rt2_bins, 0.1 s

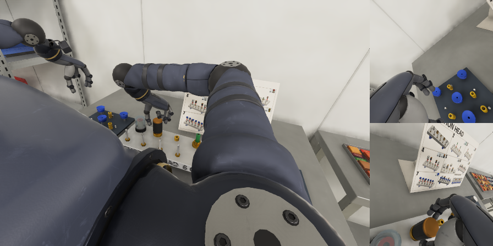R 525 54 119, 0 0 -100, 69 -72 0, 48, tips 15 16 125, 24 78 126, 7 78 126, -10 41 64, -22 40 58. L 505 379 206, 0 0 -100, -100 2 0, 54, tips 15 -12 124, 24 -82 125, 6 -81 125, -10 -40 66, -22 -39 59. Base. Camera 20 -189 489, 81 21 -55, 30 -95 8

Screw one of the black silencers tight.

0 128 128 135 128 128 128 129 128 128 128 128 128 128 128 128 128 128 128 128 128 128 128 128 128 128 128 128 128 110 128 128 128 128 128 128 128 128 128 128 128 128 128 128 128 128 128 128
